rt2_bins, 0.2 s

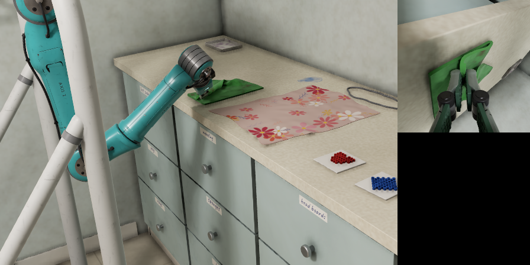R 731 50 33, 37 67 -64, -23 73 64, 4. Camera 35 -1389 600, 39 83 -40, 89 -46 -9

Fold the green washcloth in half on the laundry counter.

0 128 127 130 128 128 128 159
